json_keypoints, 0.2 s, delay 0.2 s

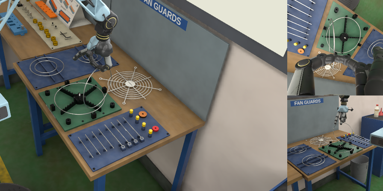R 639 -53 255, -4 13 -99, -27 95 13, 0, tips 0 -12 157, 30 116 164, 0 5 159, -30 116 164. Camera -142 -1101 1164, 57 53 -63, 74 -67 11
{"arm": {"points": [644.3, -67.7, 373.5, 642.2, -62.2, 253.2, 636.8, -43.1, 255.9], "thumb": [0.0, -12.3, 157.0], "index": [30.3, 115.8, 164.0], "middle": [0.0, 5.0, 158.8], "ring": [-30.3, 115.8, 164.0]}}

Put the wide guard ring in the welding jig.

{"arm": {"points": [622.8, 2.1, 347.3, 620.5, 7.7, 227.0, 614.8, 26.7, 229.6], "thumb": [0.0, -10.1, 155.8], "index": [30.3, 115.7, 164.1], "middle": [0.0, 2.3, 156.5], "ring": [-30.3, 116.6, 163.2]}}
